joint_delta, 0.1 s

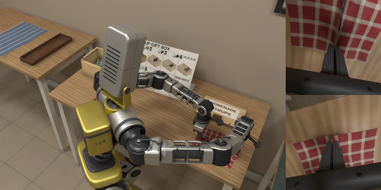R joints 93 31 -111 63 -79 73 -93, 565 -238 27, 0 0 -100, -84 -55 0, 2. L joints 79 -3 -88 67 78 -87 13, 458 -78 29, 1 0 -100, -84 -54 0, 2. Torso joints 356. Base. Camera -191 -792 1150, 30 68 -67, 91 -41 0

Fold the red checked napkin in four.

R518505505508503518502498 L515503512510509481504498 B500500500
